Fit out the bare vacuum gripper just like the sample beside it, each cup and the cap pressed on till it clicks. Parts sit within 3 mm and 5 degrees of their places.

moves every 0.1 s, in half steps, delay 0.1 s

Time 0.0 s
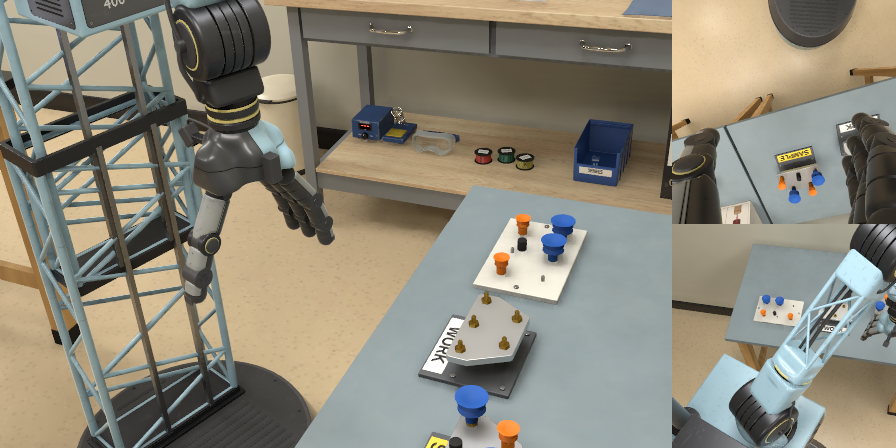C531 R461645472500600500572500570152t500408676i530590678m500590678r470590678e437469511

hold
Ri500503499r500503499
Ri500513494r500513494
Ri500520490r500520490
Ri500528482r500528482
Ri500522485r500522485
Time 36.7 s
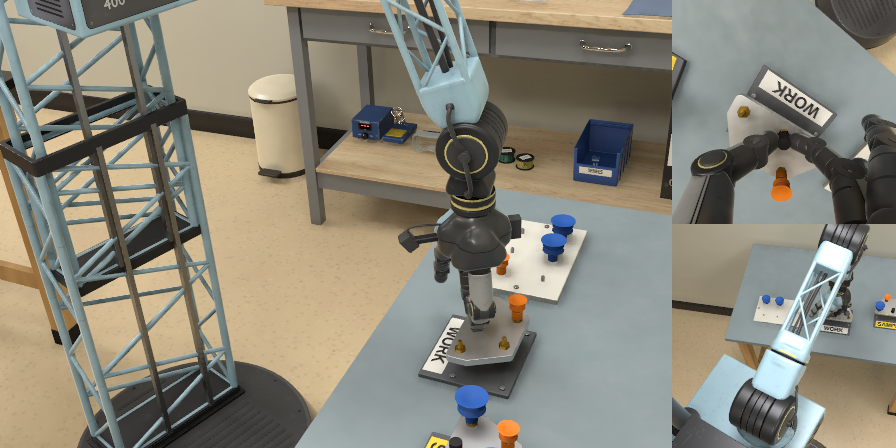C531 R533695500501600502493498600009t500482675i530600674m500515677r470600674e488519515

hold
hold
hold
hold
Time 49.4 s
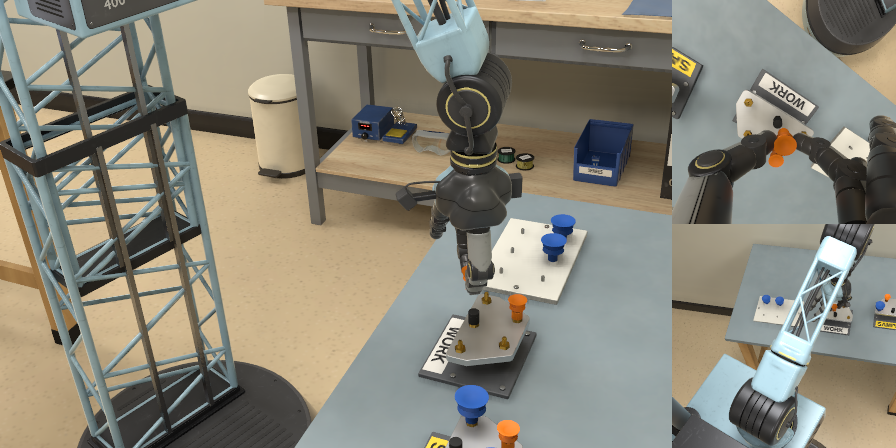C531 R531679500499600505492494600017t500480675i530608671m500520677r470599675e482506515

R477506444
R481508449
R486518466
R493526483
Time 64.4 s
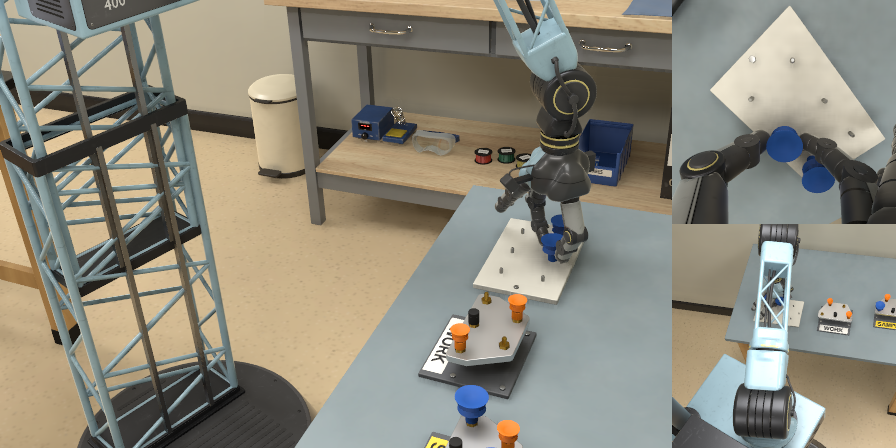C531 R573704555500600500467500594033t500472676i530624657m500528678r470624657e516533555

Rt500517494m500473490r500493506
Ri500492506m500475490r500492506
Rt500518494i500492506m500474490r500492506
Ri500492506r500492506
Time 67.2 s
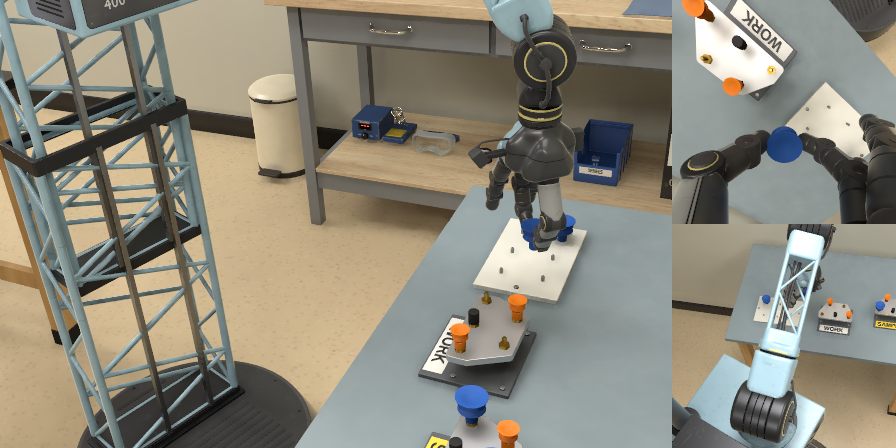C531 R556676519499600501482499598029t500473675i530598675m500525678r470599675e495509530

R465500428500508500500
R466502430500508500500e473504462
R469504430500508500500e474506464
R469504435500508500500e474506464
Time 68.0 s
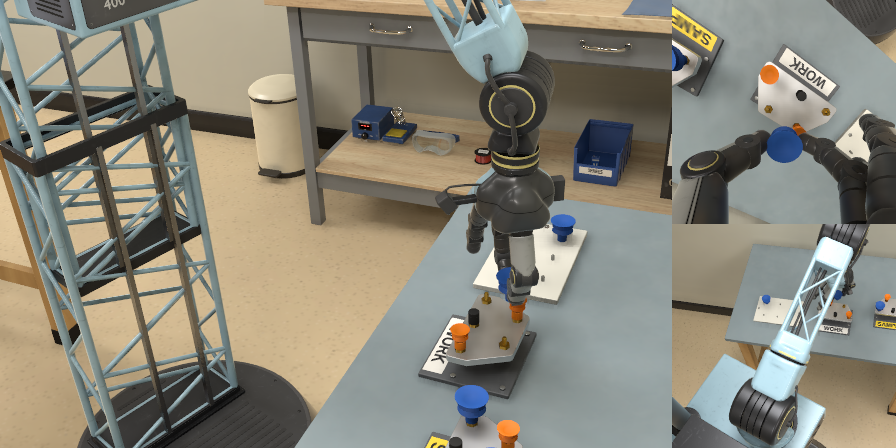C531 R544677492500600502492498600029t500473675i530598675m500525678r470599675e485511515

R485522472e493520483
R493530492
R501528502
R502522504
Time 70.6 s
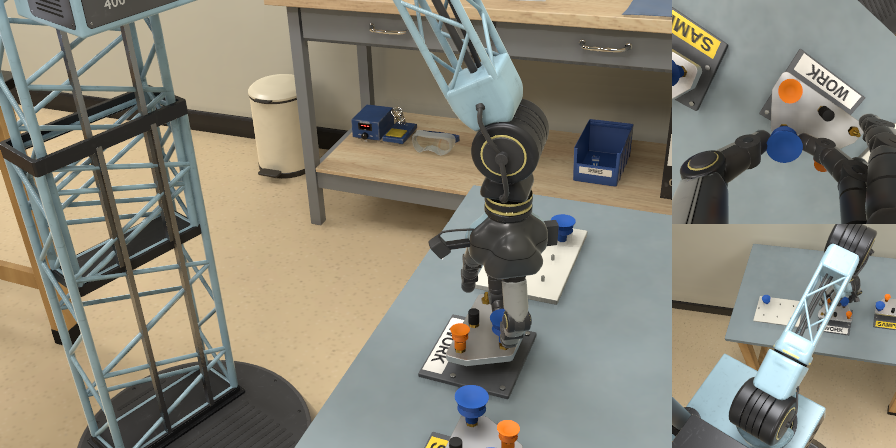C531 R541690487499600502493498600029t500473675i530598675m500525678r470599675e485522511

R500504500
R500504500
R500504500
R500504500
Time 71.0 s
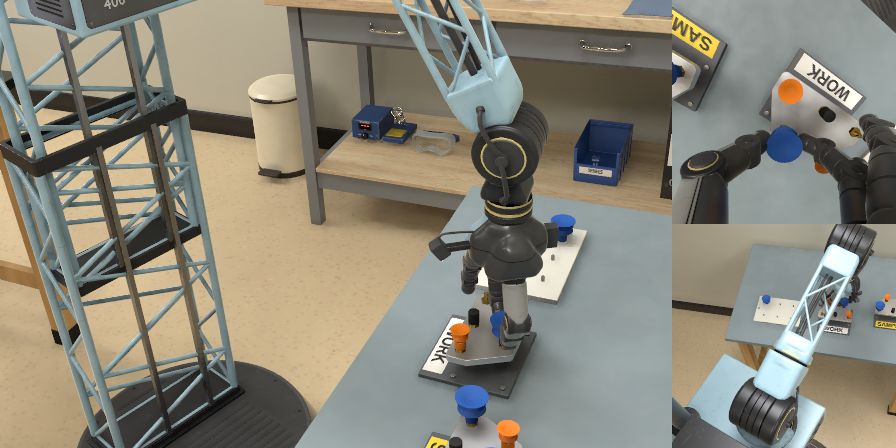C531 R541690487499600502493498600029t500473675i530598675m500525678r470599675e485522511

R500506500
R500506500
R499508498
R500508500
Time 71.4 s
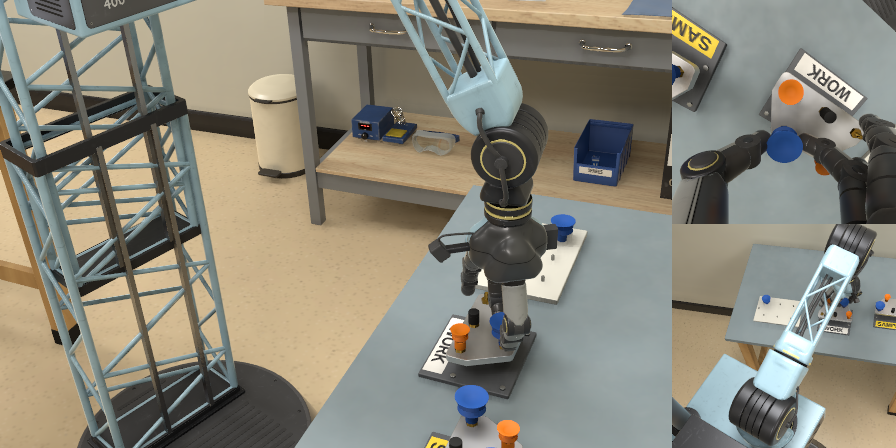C531 R541691486500600501493498600029t500473675i530598675m500526678r470599675e486523511

R500500500
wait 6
R500500500
R500498500
hold
R500496500
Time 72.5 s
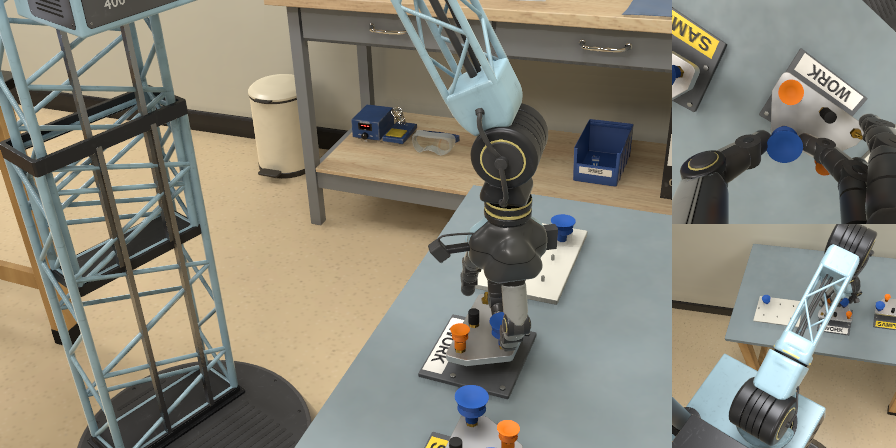C531 R541691486499600502493498600029t500473675i530598675m500526678r470599675e485523510

hold
R500494500
hold
hold
R500498500
hold
hold
hold
R500500500
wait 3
Rt500514496i500499500m500477492
Rt500506498m500490497
Rt500499500i500501500m500500501
Ri500501500m500501500
Rt500499500
Rm500500499
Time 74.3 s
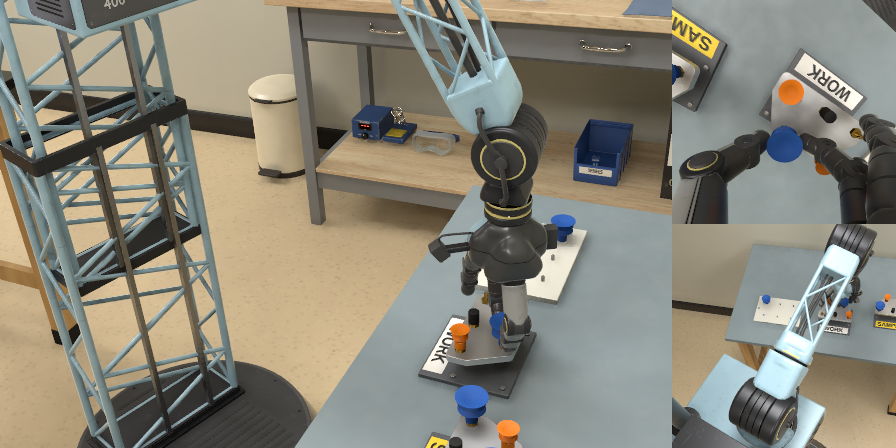C531 R541691486500600502493498600034t500471676i530598676m500528678r470599675e485523510

Rt500498500m500502500
Rt500493500i500506497m500506500r500506497
Rt500490500i500514491m500509500r500514491
Rt500492500i500515491m500506500r500519488
Rt500496500i500514490r500516488
Ri500514489r500513490
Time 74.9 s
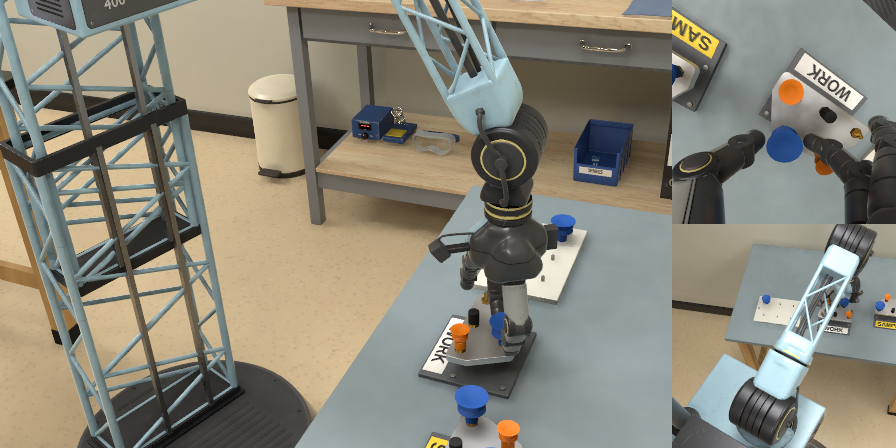C531 R541691486500600502493498600049t500463676i530609669m500535678r470610668e485523510

Ri500511491r500508493
Ri500508493
Rr500503498
Ri500502498
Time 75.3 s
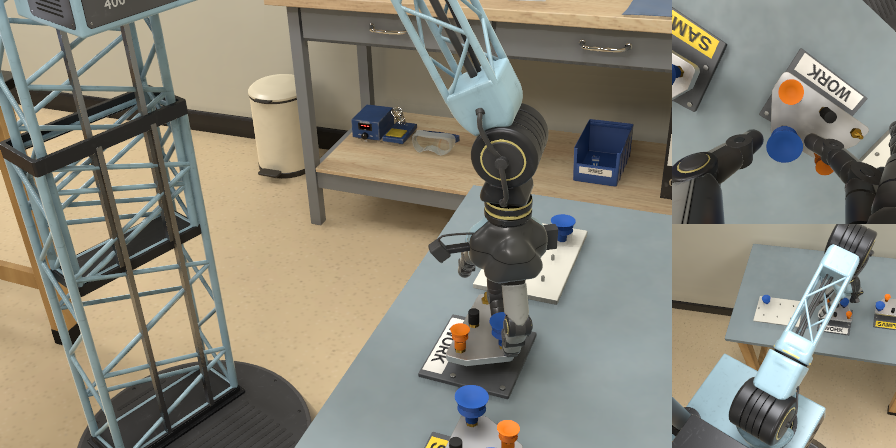C531 R541691486500600502493498600050t500462676i530622659m500536678r470623658e485523510

hold
hold
R500494500
R501488502
R501484502
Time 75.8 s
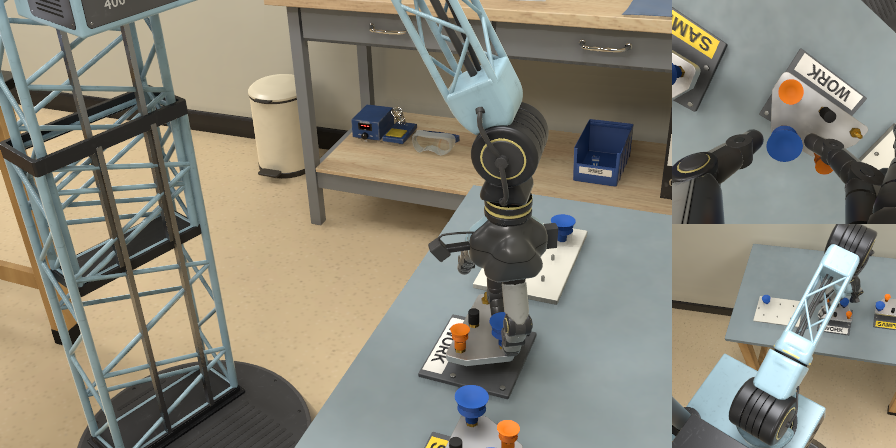C531 R541690486500600502493498600050t500462676i530624657m500536678r470625657e485522510

R500480500
R499474498
R500470500
R504466507
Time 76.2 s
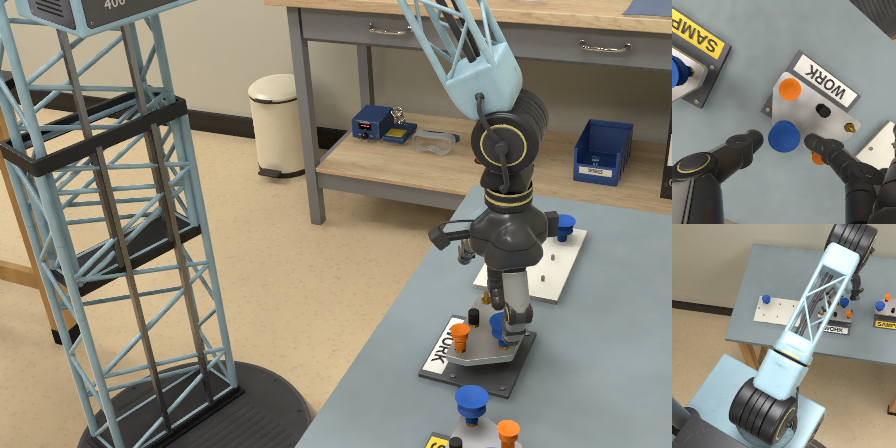C531 R541685486500600501493499600050t500462676i530624657m500536678r470625657e484519511

R508464514
R514474529
R523486542
R527496554
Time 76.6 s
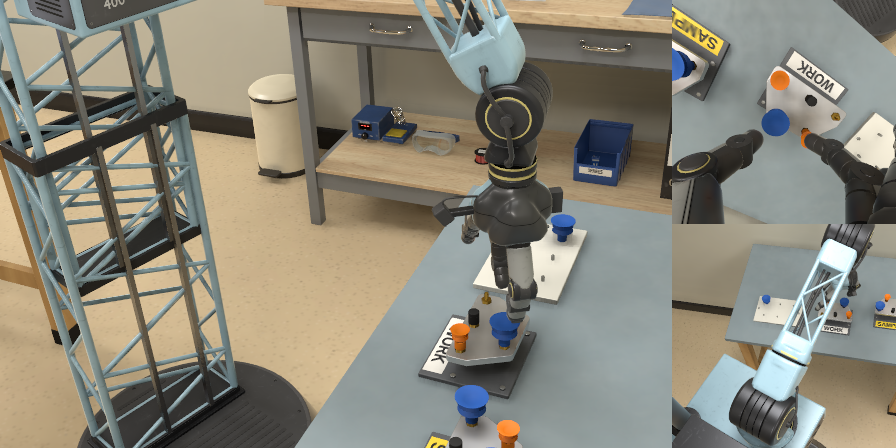C531 R545679492500600501493499600050t500462676i530624657m500536678r470625657e485512515

R528498560
R528496564
R530496568
R534498570
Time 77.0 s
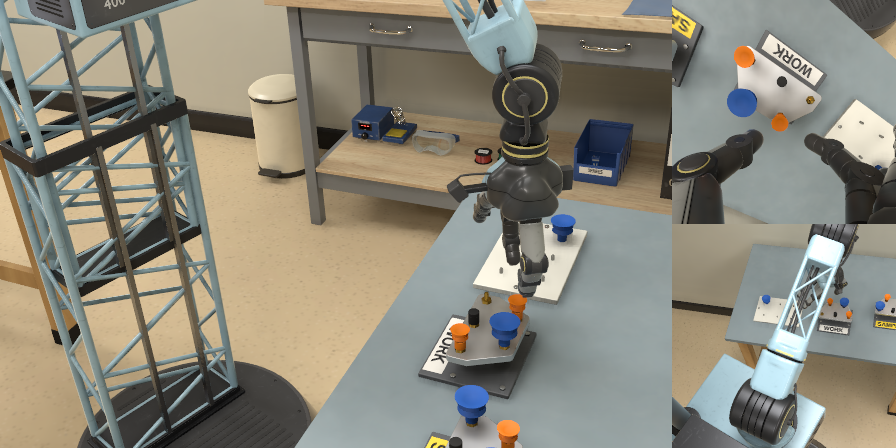C531 R551678506500600501493499600050t500462676i530624657m500536678r470625657e492511523

R535500572
R534502575
R535502577499500498500
R535502577e535498561
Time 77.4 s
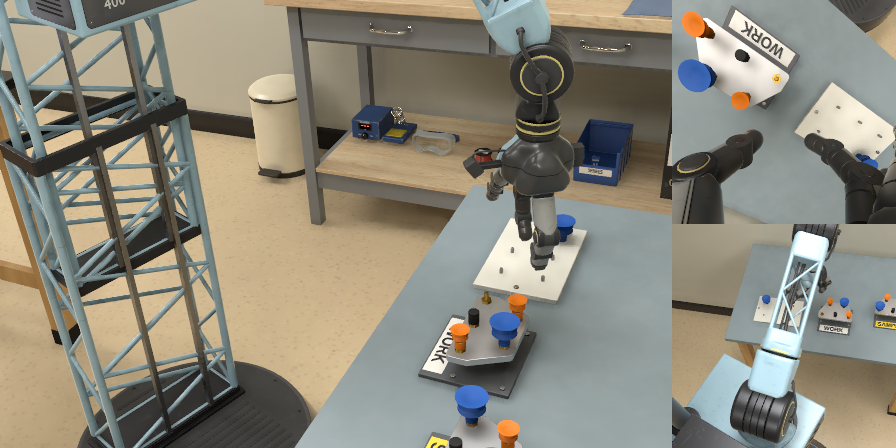C531 R557679520500600501493499600050t500462676i530624657m500536678r470625657e497510531

R533502578
R532504576
R534502575
R535504572
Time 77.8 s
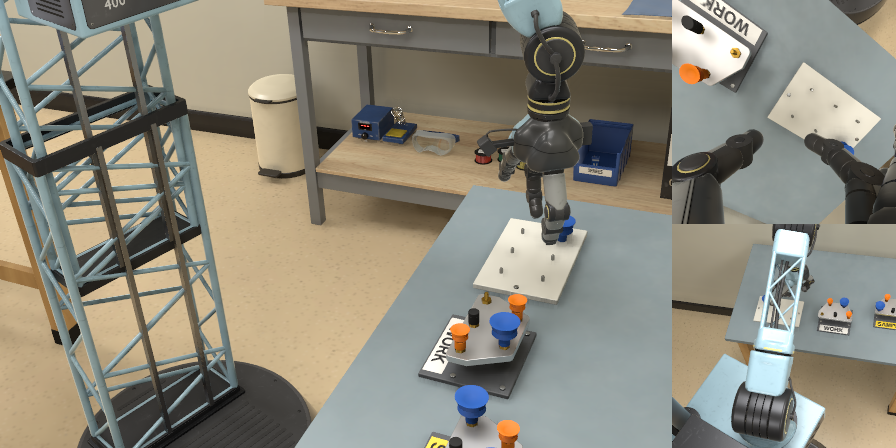C531 R565679537500600501493499600050t500462676i530624657m500536678r470625657e504510543

R535506572
R532508571
R531508570
R529510566
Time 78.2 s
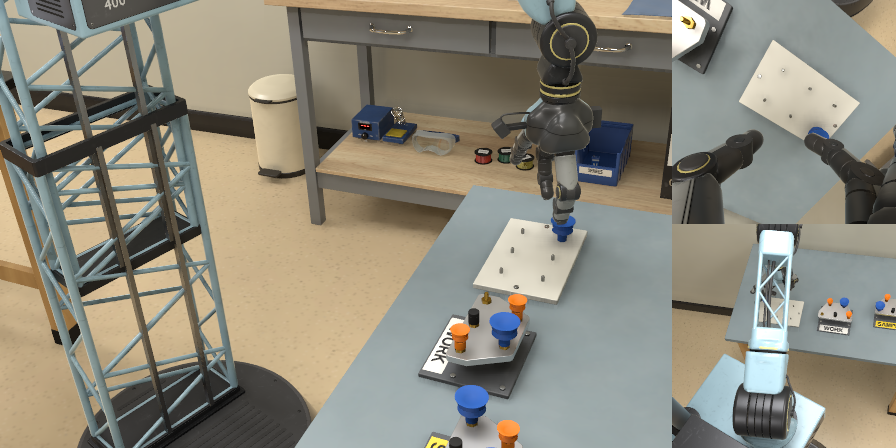C531 R573681553500600501493499600050t500462676i530624657m500536678r470625657e510513554

R529510562
R526512556
R521514550
R515524535
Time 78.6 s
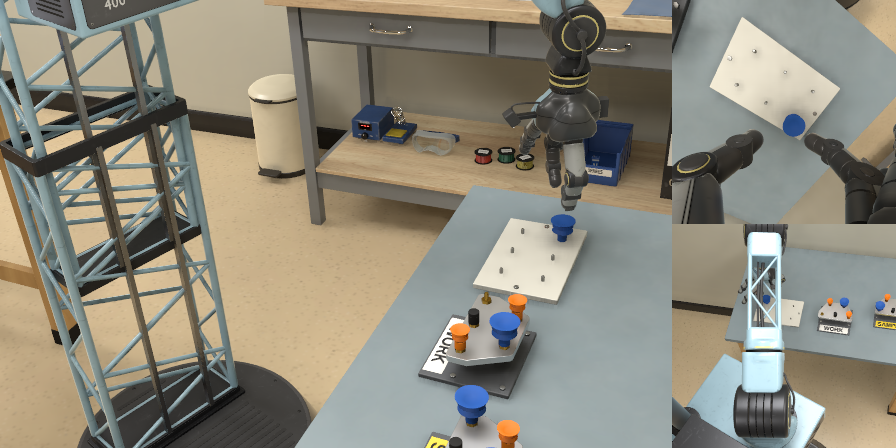C531 R578683566500600501493499600050t500462676i530624657m500536678r470625657e514516563

R510534515497500499500
R504540503
R499538498
R499528498
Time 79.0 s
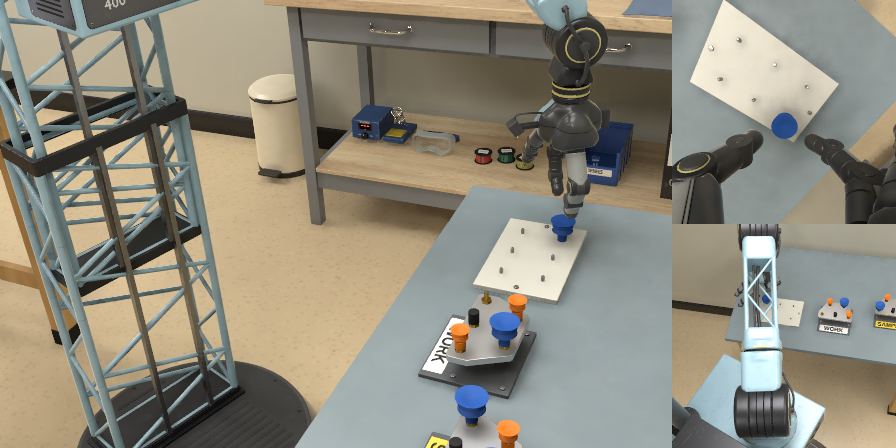C531 R580692569500600500493500600050t500462676i530624657m500536678r470625657e517524568

R500522500
R503514501
R500510500
hold
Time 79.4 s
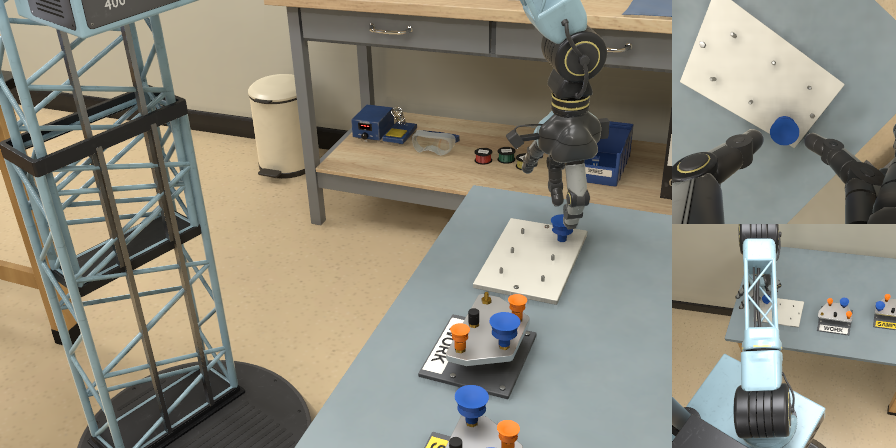C531 R581695569500600500493500600050t500462676i530624657m500536678r470625657e518527568

hold
R500500500
hold
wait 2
R500502500
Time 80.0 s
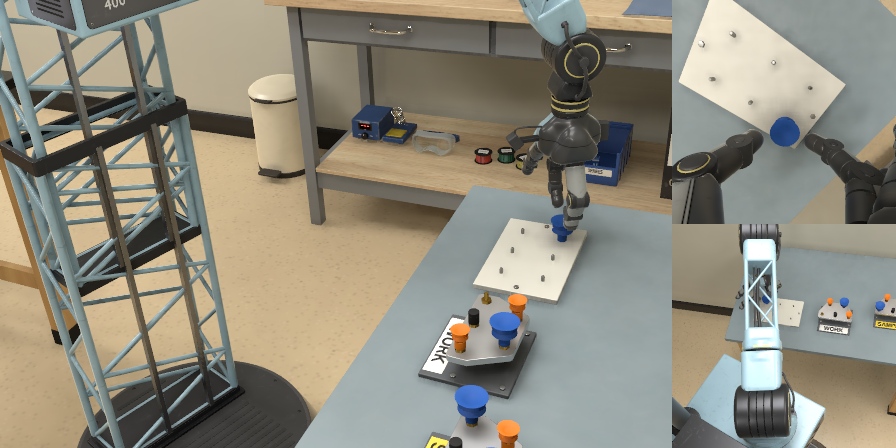C531 R581696569500600500493500600050t500462676i530624657m500536678r470625657e518528568

R500506500
R500508500
R500510500
R500510500
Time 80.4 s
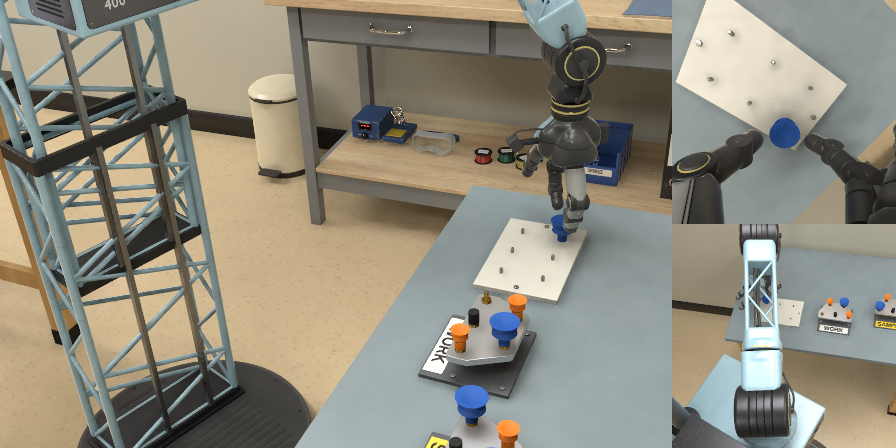C531 R581697569500600500493500600050t500462676i530624657m500536678r470625657e519529568

R500512500e502508504
R500512500e502508504
R501512502e503510505
R501512502e503512501
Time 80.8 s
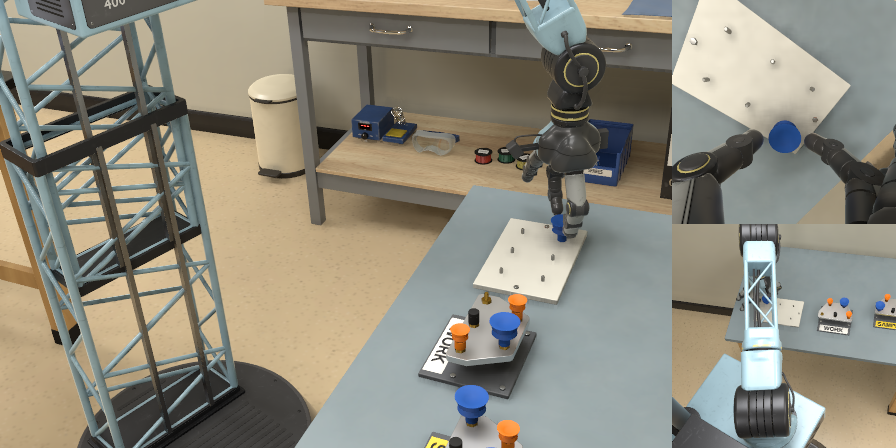C531 R581700569500600500493500600050t500462676i530624657m500536678r470625657e519532568

R498512501e502510499
R498510501e503510501
R500510500e501508502
R500510500e501508502
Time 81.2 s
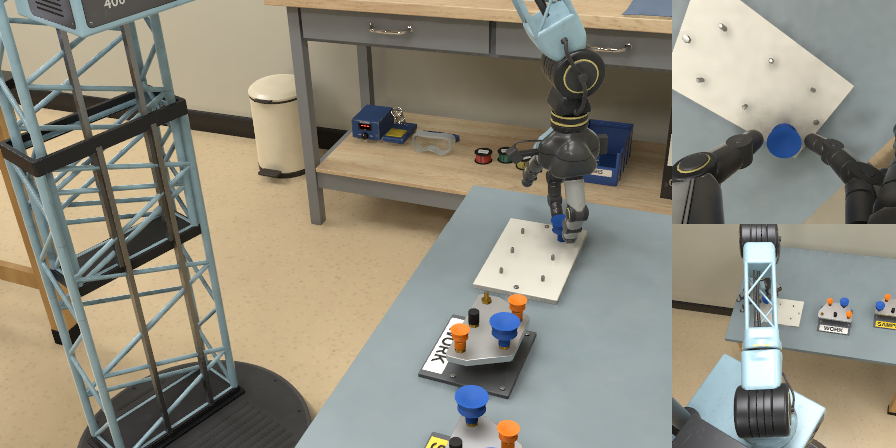C531 R581702570500600500493500600050t500462676i530624657m500536678r470625657e520534568

R500508500e501508497
Re500502500
R500502500
hold
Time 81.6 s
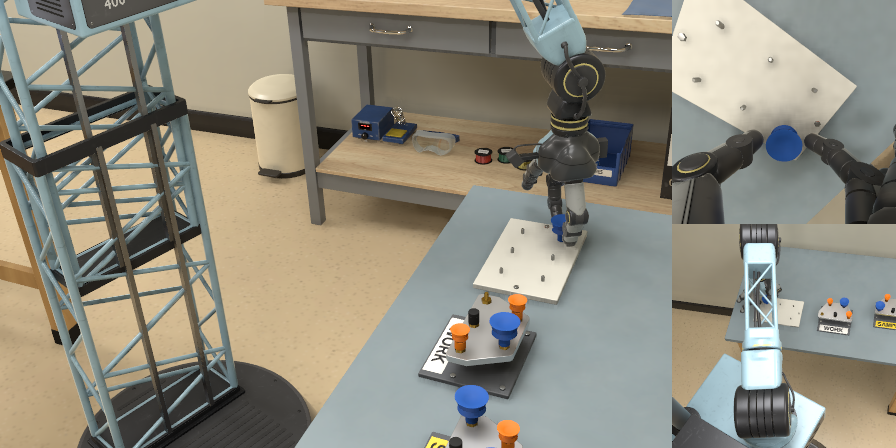C531 R581704570500600500493500600050t500462676i530624657m500536678r470625657e520535569

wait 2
Rt500502500m500497500
Rt500505500m500495500
R497498499m500495500
Rt500505500m500495500
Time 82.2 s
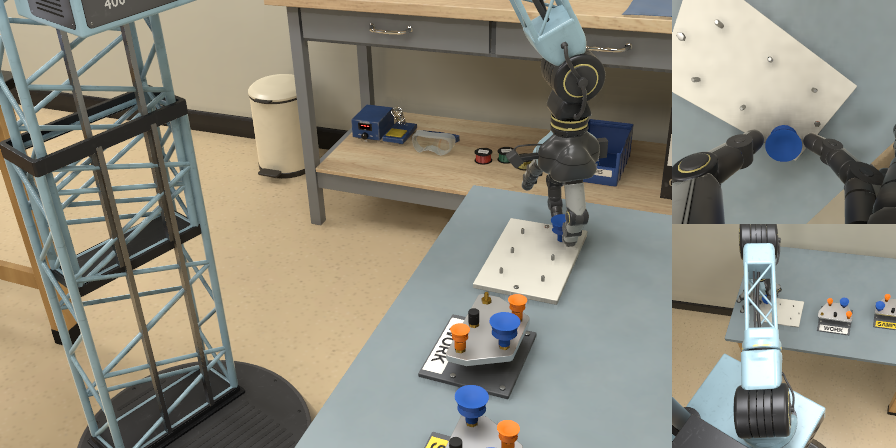C531 R581704570500600500493500600047t500464676i530624657m500534678r470625657e520535569

Rt500505500m500495500
R500500500t500505500m500495500
Rt500505500m500495500
Rt500505500m500495500
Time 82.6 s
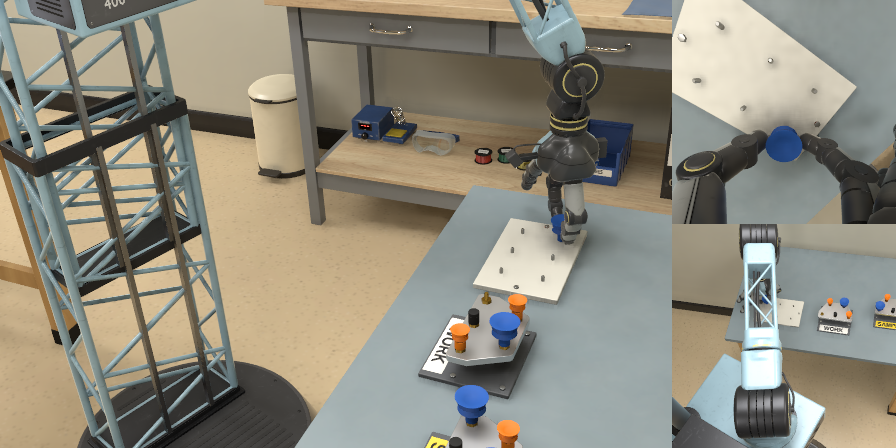C531 R581704570500600500493500600035t500469676i530624657m500528678r470625657e520535569

Rt500501500m500497499
Rt500507498i500497503m500487496r500497503
Rt500513495i500495505m500478491r500493506
Rt500517494i500493506m500474490r500493506
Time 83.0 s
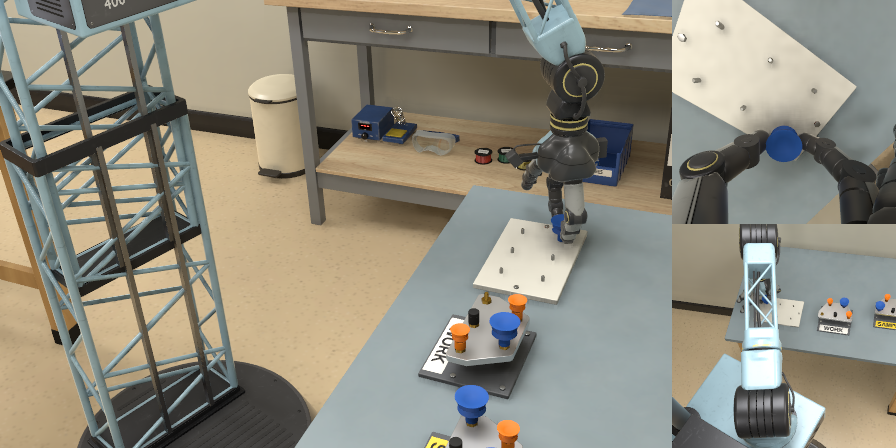C531 R581704570500600500493500600032t500471676i530624657m500526678r470624657e520535569

Ri500492506r500492506
Rt500517494i500492506m500474490r500492506
Ri500492506r500492506
Ri500492505r500492505
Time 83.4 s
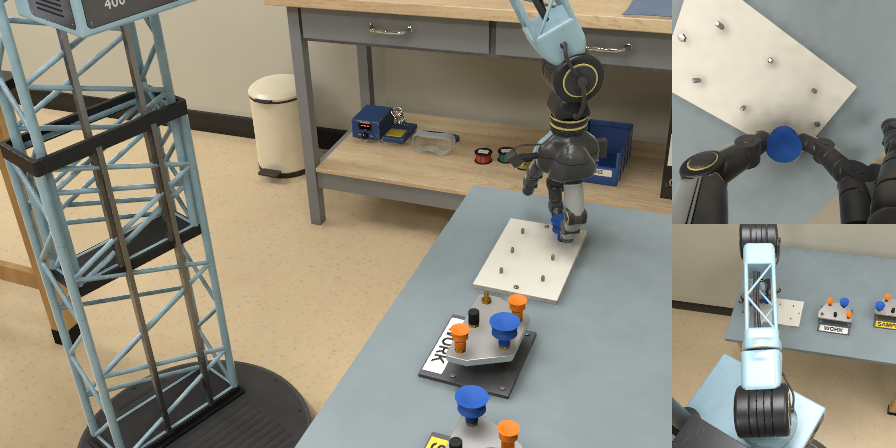C531 R581704570500600500493500600029t500472675i530614665m500525678r470614666e520535569

Ri500492505r500492505
Ri500492505r500493504
Ri500492505r500492504
Ri500492505r500493504
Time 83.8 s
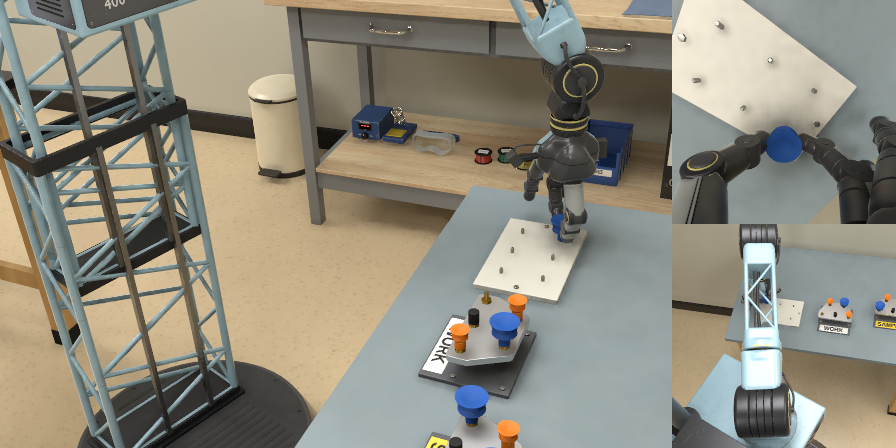C531 R581704570500600500493500600029t500473675i530605671m500525678r470605672e520535569

hold
Ri500496502r500495502
hold
hold
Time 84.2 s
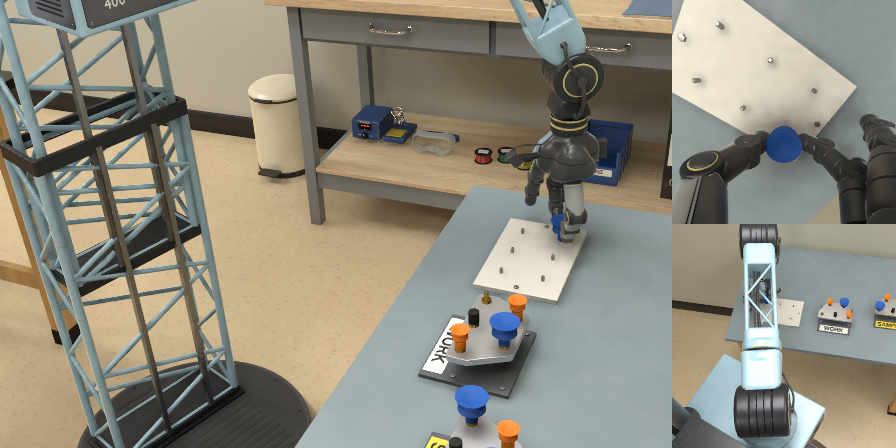C531 R581704570500600500493500600029t500473675i530597676m500525678r470596676e520535569

R500496500i500499500r500498501
R500492500
R498484501
R497476499i500498500
R497468499
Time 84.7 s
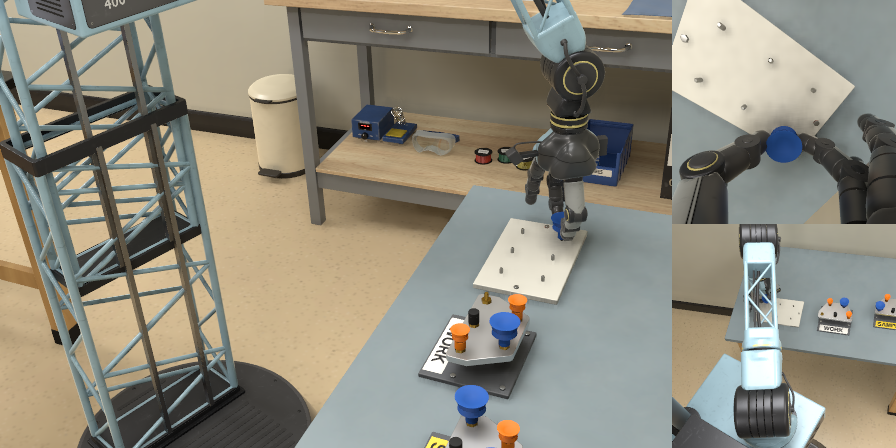C531 R581701570500600500493500600029t500473675i530596676m500525678r470595676e519532569

R498460501
R498452501
R499448498
R496444489
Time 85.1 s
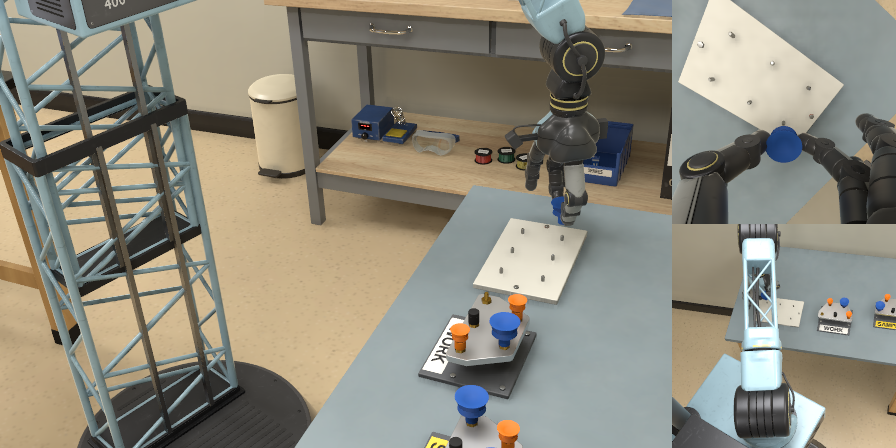C531 R580694570501600500493500600029t500473675i530594676m500525678r470594676e518526568

R489444479501500502500
R475454463e479454475
R461468449e477460467
R454480441e474466457
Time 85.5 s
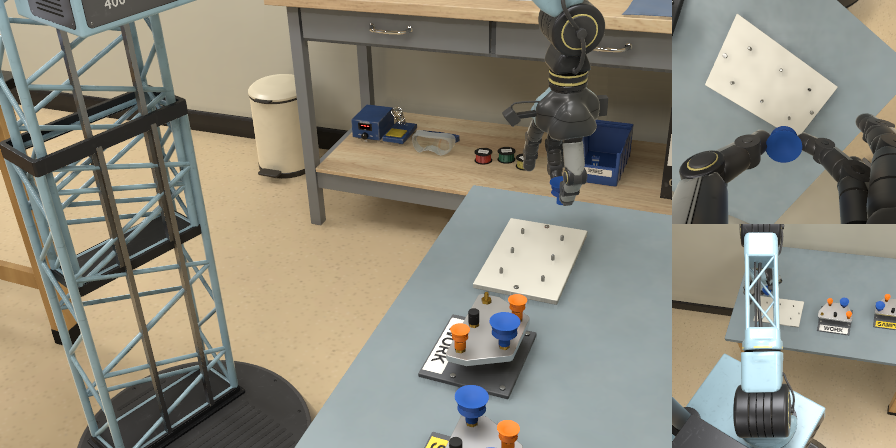C531 R578682565500600500493500600029t500473675i530594676m500525678r470594676e514515565

R451488435e474474453
R450492434e475480450
R451492431e475482450
R448494430e473484451
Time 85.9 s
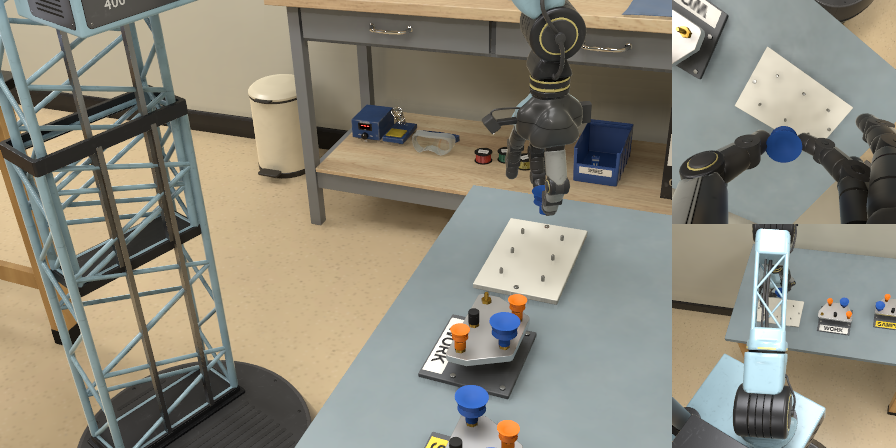C531 R566679550500600500493500600029t500473675i530594676m500525678r470594676e507508552

R448498430501500502500e472488449
R448500435e473490451
R450500438e472490454
R455498438e471492454
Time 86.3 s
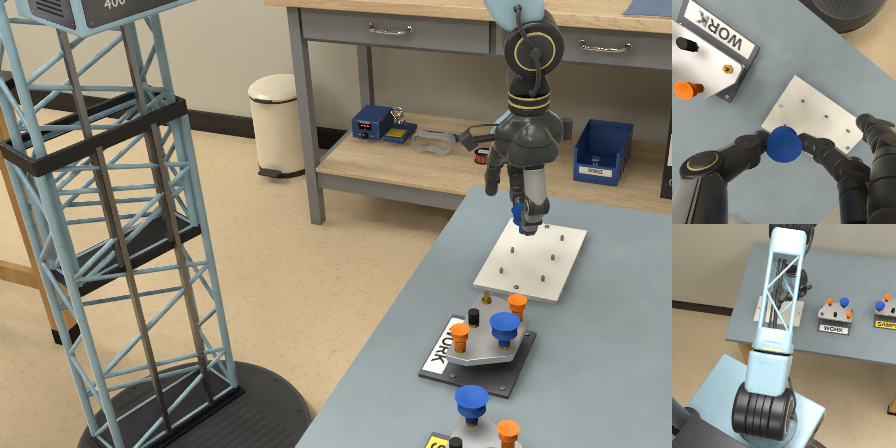C531 R555679535500600501493499600029t500473675i530594676m500525678r470594676e501506542

R458498439e471492454
R459500442e473496458
R464502447e474498462
R466504450e476500465
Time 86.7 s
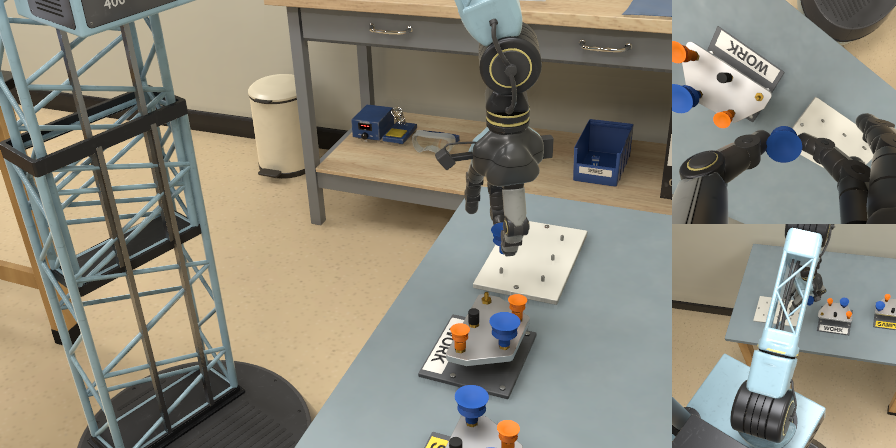C531 R546679522500600500493500600029t500473675i530594676m500525678r470594676e495505532

R469506455e481502469
R477516469e489512476
R486524483e499518485
R492528493e506522494
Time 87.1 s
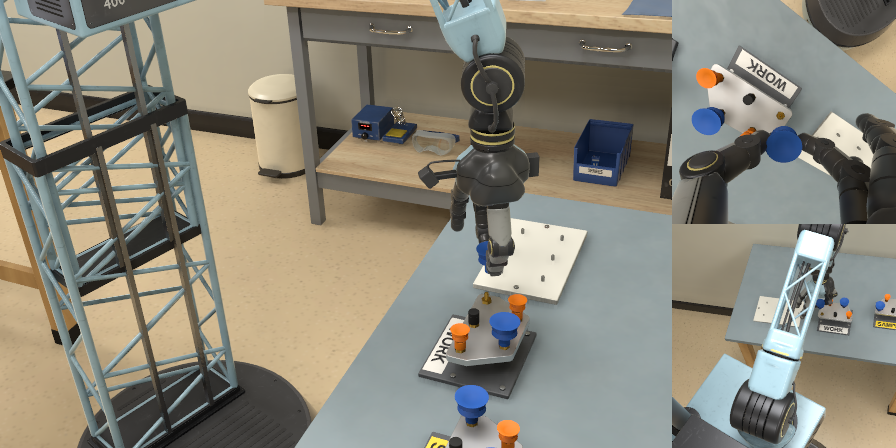C531 R540680514500600501493499600029t500473675i530594676m500525678r470594676e492506527

R496524497e508518498
R498518501e507514501
R500510500e505508502
R500506500e503504501
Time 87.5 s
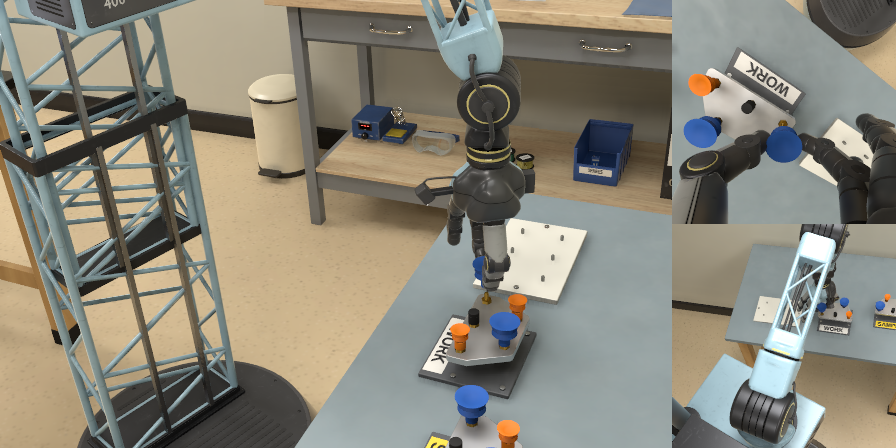C531 R539686514499600501493499600029t500473675i530594676m500525678r470594676e494510526

hold
hold
R500498500
hold
hold
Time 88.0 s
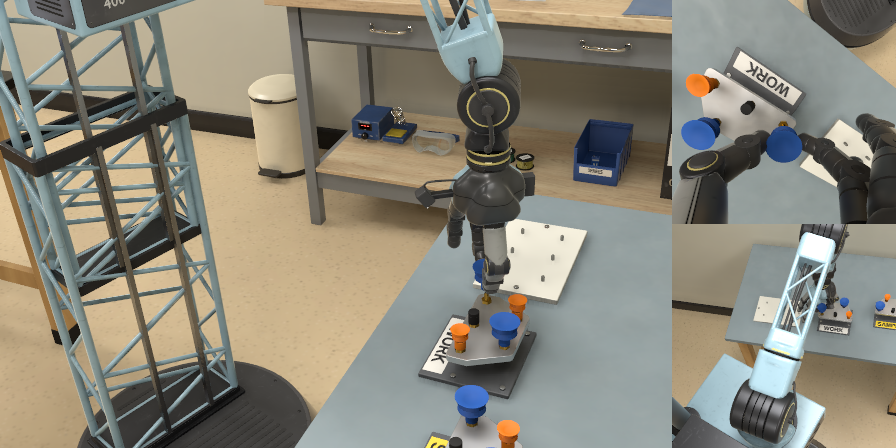C531 R539686514499600500493500600029t500473675i530594676m500525678r470594676e494511526

hold
R499502498
hold
R499504498
R499504498
R498504501
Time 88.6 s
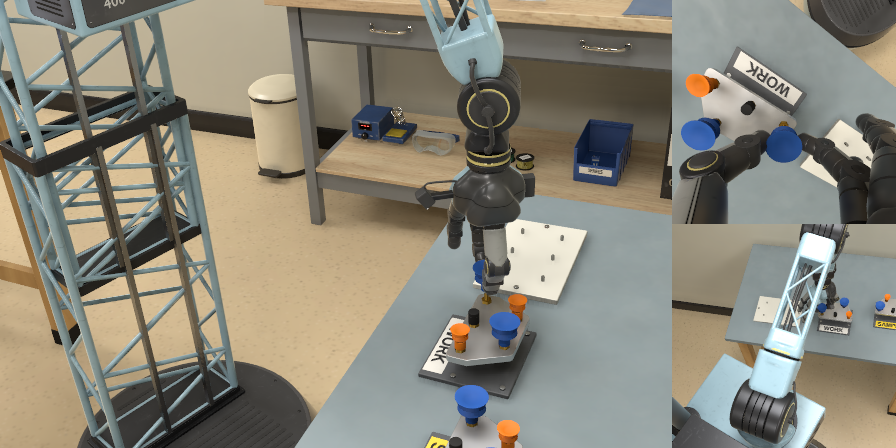C531 R539687513499600500493500600029t500473675i530594676m500525678r470594676e494511526

R498504501
R500504500
R500504500
R500504500
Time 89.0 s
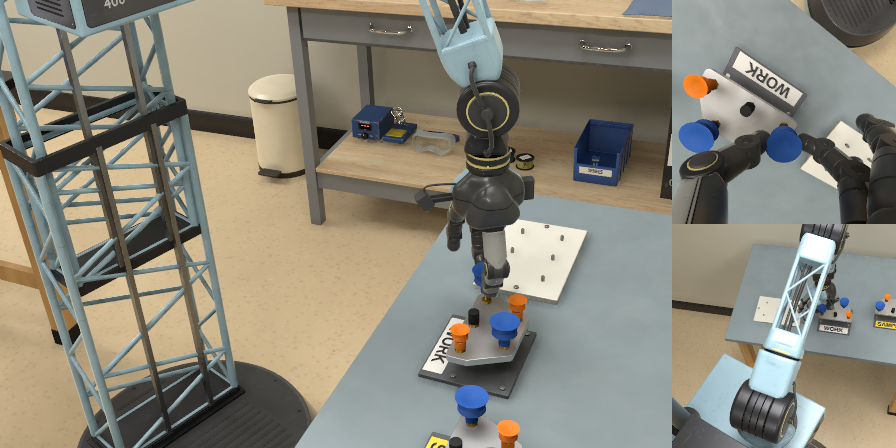C531 R539688513499600500493500600029t500473675i530594676m500525678r470594676e494512526

R500504500
R500504500
R500504500
R498504501
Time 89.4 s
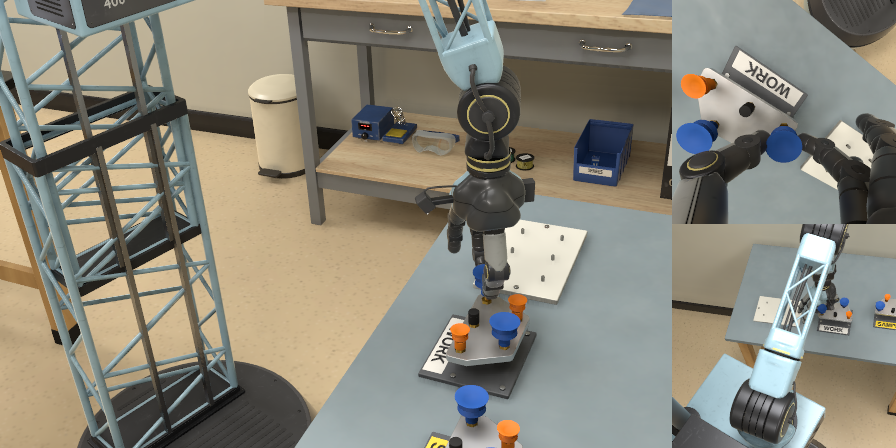C531 R539689513499600500493500600029t500473675i530594676m500525678r470594676e495513526

R498504501
R498506501
R500506500
R500504500
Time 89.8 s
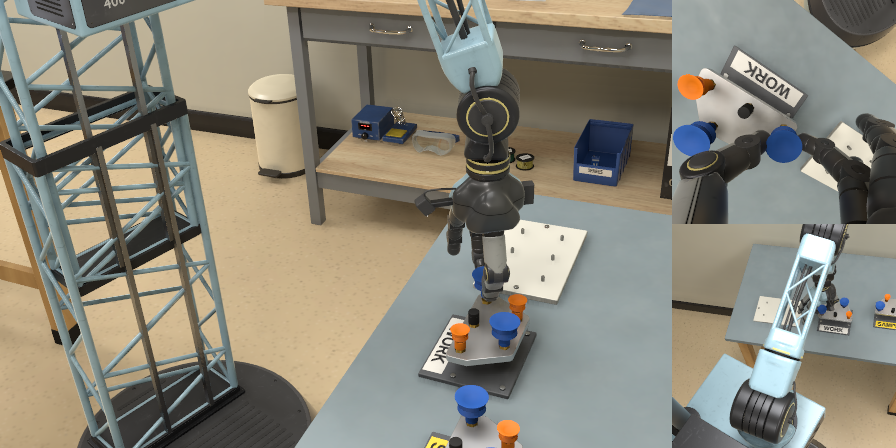C531 R539690513500600500493500600029t500473675i530594676m500525678r470594676e495514526

R500504500
R500504500
R500504500
R500504500
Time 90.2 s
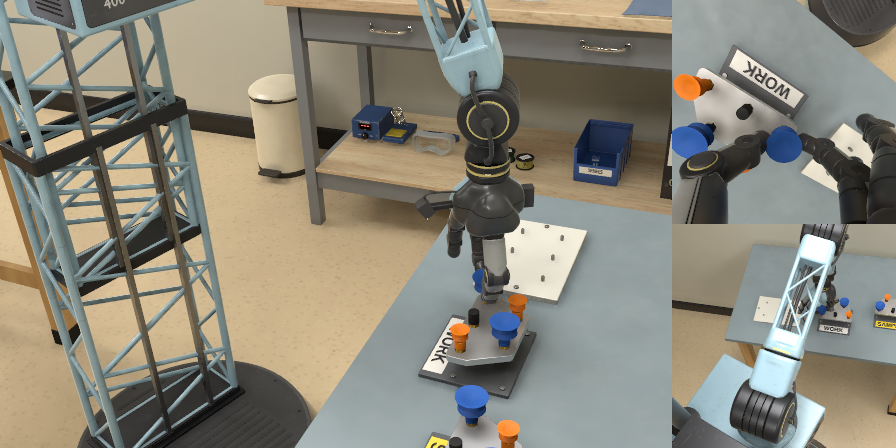C531 R539691513499600500493500600029t500473675i530594676m500525678r470594676e495515526

R500506500
R500508500
R500508500
R500510500
R500500500
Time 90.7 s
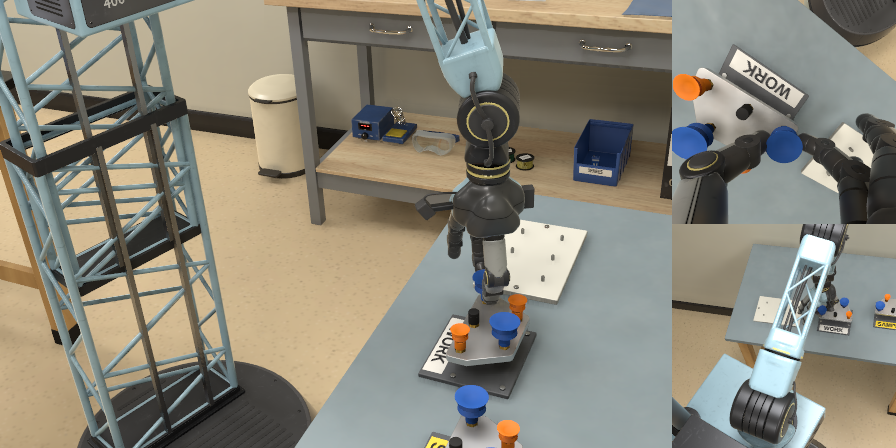C531 R539691513500600500493500600029t500473675i530594676m500525677r470594676e495515526

hold
hold
hold
hold
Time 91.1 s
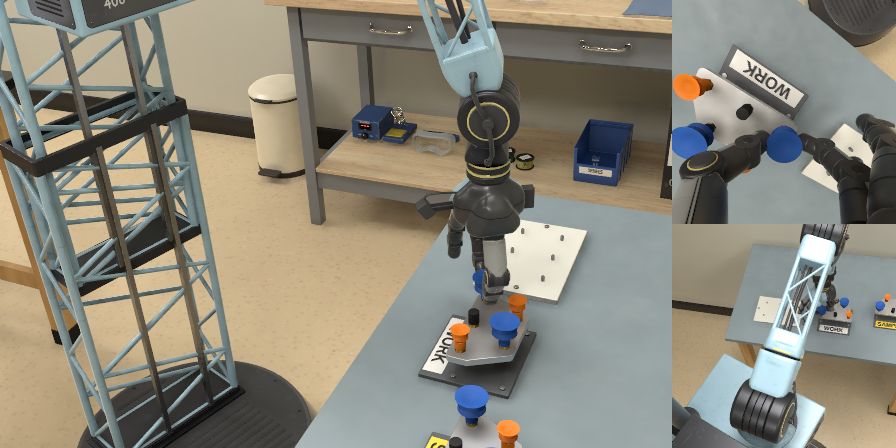C531 R539691513499600500493500600029t500473675i530594676m500525678r470594676e495515526

hold
hold
R500498500
hold
R500496500
hold
R500494500
hold
hold
R500498500
hold
hold
hold
R500500500
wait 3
Rt500512496m500480493
Rt500504499m500493498
Rt500499500m500501500
hold
Rt500499500
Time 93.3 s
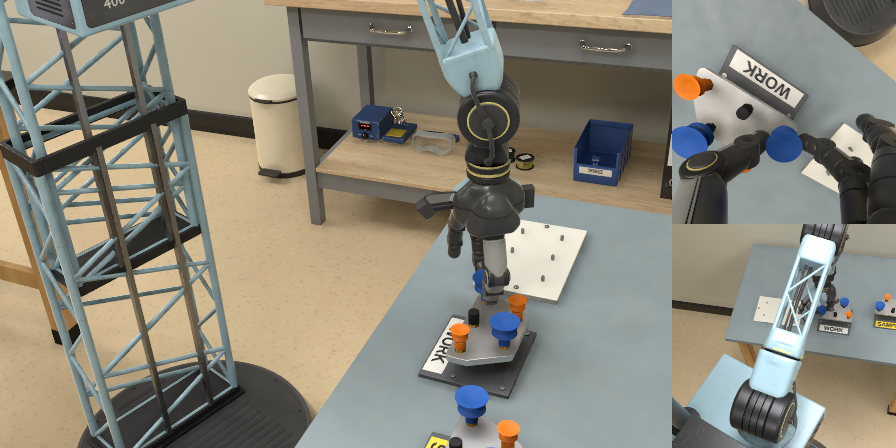C531 R539691513499600500493500600033t500471675i530594676m500527678r470594676e495515526

Rt500499500m500501500
Rt500497500i500504498m500503500r500504498
Rt500492500i500512494m500508500r500513494
Rt500491500i500516491m500508500r500517491
Rt500494500i500521488r500520487
Ri500515491m500502500r500517488
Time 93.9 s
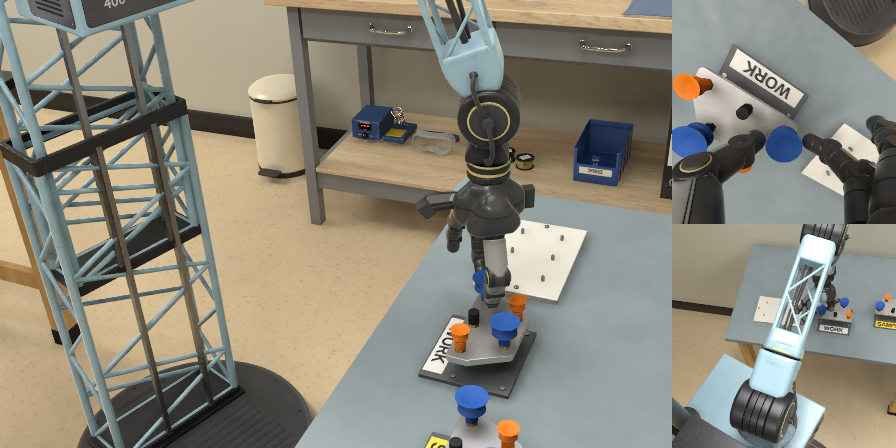C531 R539691513499600500493500600047t500464675i530606670m500534678r470608670e495515526

Ri500511492
Ri500507494r500508493
Ri500506495
hold
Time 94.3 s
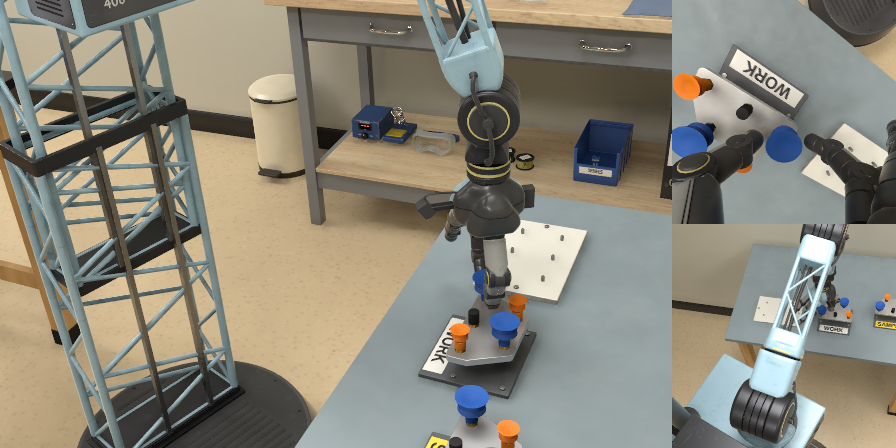C531 R539691513499600500493500600050t500463675i530623659m500535678r470623658e495515526

Ri500502498
Rr500501499
R500498500
R498492501i500503497
